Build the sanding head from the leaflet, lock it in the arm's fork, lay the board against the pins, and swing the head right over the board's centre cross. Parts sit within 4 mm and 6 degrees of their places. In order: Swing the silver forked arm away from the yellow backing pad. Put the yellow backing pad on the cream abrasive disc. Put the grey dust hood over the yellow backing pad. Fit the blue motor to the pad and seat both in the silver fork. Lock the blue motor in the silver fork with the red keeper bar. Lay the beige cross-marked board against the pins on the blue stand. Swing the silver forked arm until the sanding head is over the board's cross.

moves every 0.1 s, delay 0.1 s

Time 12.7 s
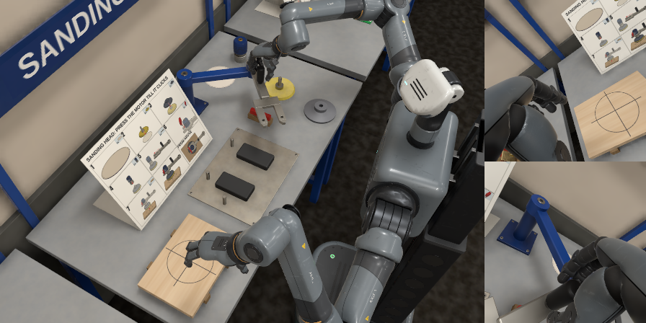C553 R520760537501600501421500562038t517520623i526574625m506574625r485574621e619717559 L490744366500600500592501462096t517513622i529394623m506393625r482393621e557769326

hold
R500503500500498500500
hold
hold
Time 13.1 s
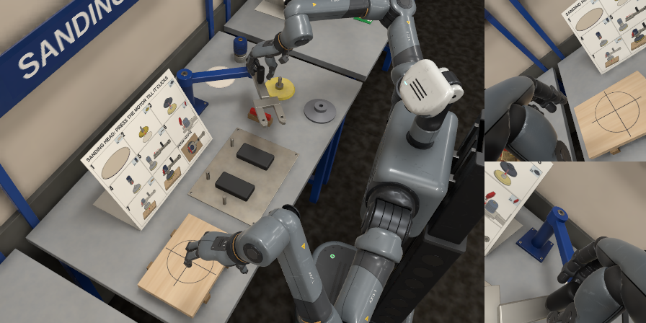C553 R520760537500600501412500548038t517520623i526574625m506574625r485574621e624718560 L490744366500600500592501462096t517513622i529394623m506393625r482393621e557769326

hold
hold
R501503500
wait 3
R499503502t500504501i500495500m500495500r500495500
R498503503t500507501i499493500m500492500r501493500
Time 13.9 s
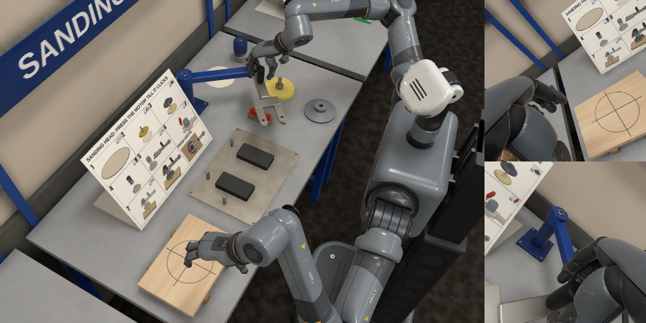C553 R520760537500600501412500548038t517520623i526574625m506574625r485574621e624718559 L490744366500600500592501462096t517513622i529394623m506393625r482393621e557769326

R498503502t500511500i499488500m500488500r501488500
R499503501t500512500i499488500m500488500r501489500
Rt500504499i500497499m500499499r501494500
Rt501515495i499493497m500498498
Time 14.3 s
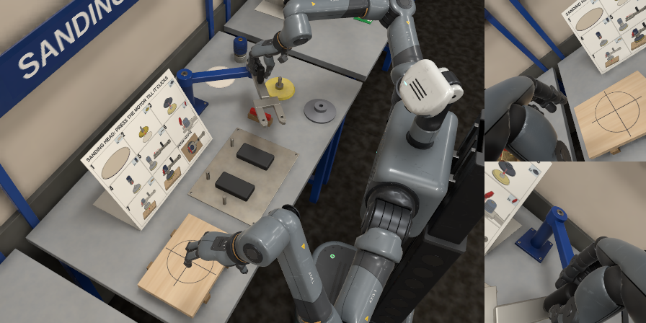C553 R519760538500600501412500548019t517528624i525563626m506563626r486561621e624718560 L490744366500600500592501462096t517513622i529394623m506393625r482393621e557769326

Rt503527489i499487494m500495496
R500503498500501500500t503530487i499484493m500492496
R496502489500505500500t503527490i499484495m500491497r500499500
R491502477499510500500t504529488i499482493m500489496r500498500
